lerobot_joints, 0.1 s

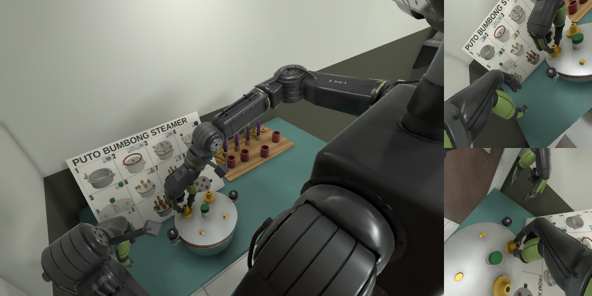R joints 88 0 -103 85 82 -40 11, 404 193 941, 0 0 -100, 19 98 0, 4, tips 10 33 125, 18 59 126, 6 45 74, -10 41 65, -22 39 59. L joints 8 25 33 126 49 -111 -22, 369 369 972, 0 0 -100, -93 36 0, 41, tips 15 -19 124, 23 -75 125, 6 -75 125, -10 -40 66, -22 -39 60. Torso joints 462. Base. Camera 11 356 1470, 61 -49 -62, -66 -75 -6
{"right_j1.pos": 87.7, "right_j2.pos": -0.3, "right_j3.pos": -102.7, "right_j4.pos": 85.2, "right_j5.pos": 82.2, "right_j6.pos": -40.4, "right_j7.pos": 10.8, "right_grip.pos": 4, "right_thumb_x.pos": 10.3, "right_thumb_y.pos": 33.4, "right_thumb_z.pos": 124.7, "right_index_x.pos": 18.2, "right_index_y.pos": 59.1, "right_index_z.pos": 125.7, "right_middle_x.pos": 6.5, "right_middle_y.pos": 45.0, "right_middle_z.pos": 74.4, "right_ring_x.pos": -10.2, "right_ring_y.pos": 40.8, "right_ring_z.pos": 65.3, "right_little_x.pos": -21.9, "right_little_y.pos": 39.5, "right_little_z.pos": 59.1, "left_j1.pos": 8.2, "left_j2.pos": 24.5, "left_j3.pos": 33.0, "left_j4.pos": 126.5, "left_j5.pos": 49.3, "left_j6.pos": -111.1, "left_j7.pos": -21.7, "left_grip.pos": 42, "left_thumb_x.pos": 15.1, "left_thumb_y.pos": -19.3, "left_thumb_z.pos": 124.0, "left_index_x.pos": 23.4, "left_index_y.pos": -74.7, "left_index_z.pos": 125.3, "left_middle_x.pos": 6.5, "left_middle_y.pos": -75.0, "left_middle_z.pos": 125.0, "left_ring_x.pos": -9.7, "left_ring_y.pos": -40.0, "left_ring_z.pos": 66.5, "left_little_x.pos": -21.5, "left_little_y.pos": -39.4, "left_little_z.pos": 60.0, "t1.pos": 462.0, "forward.pos": 0.0, "left.pos": 0.0, "turn_left.pos": 0.0}

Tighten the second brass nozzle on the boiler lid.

{"right_j1.pos": 87.7, "right_j2.pos": -0.3, "right_j3.pos": -102.7, "right_j4.pos": 85.3, "right_j5.pos": 82.1, "right_j6.pos": -40.4, "right_j7.pos": 10.9, "right_grip.pos": 0, "right_thumb_x.pos": 16.9, "right_thumb_y.pos": 40.2, "right_thumb_z.pos": 122.8, "right_index_x.pos": 16.7, "right_index_y.pos": 53.4, "right_index_z.pos": 123.7, "right_middle_x.pos": 6.5, "right_middle_y.pos": 45.0, "right_middle_z.pos": 74.3, "right_ring_x.pos": -10.2, "right_ring_y.pos": 40.8, "right_ring_z.pos": 64.6, "right_little_x.pos": -21.7, "right_little_y.pos": 39.5, "right_little_z.pos": 59.2, "left_j1.pos": 8.2, "left_j2.pos": 24.5, "left_j3.pos": 33.0, "left_j4.pos": 126.5, "left_j5.pos": 49.3, "left_j6.pos": -111.1, "left_j7.pos": -21.7, "left_grip.pos": 42, "left_thumb_x.pos": 15.2, "left_thumb_y.pos": -19.1, "left_thumb_z.pos": 124.1, "left_index_x.pos": 23.4, "left_index_y.pos": -73.9, "left_index_z.pos": 124.8, "left_middle_x.pos": 6.0, "left_middle_y.pos": -75.0, "left_middle_z.pos": 125.1, "left_ring_x.pos": -9.7, "left_ring_y.pos": -40.5, "left_ring_z.pos": 66.1, "left_little_x.pos": -21.4, "left_little_y.pos": -38.9, "left_little_z.pos": 59.7, "t1.pos": 462.0, "forward.pos": 0.0, "left.pos": 0.1, "turn_left.pos": 0.0}
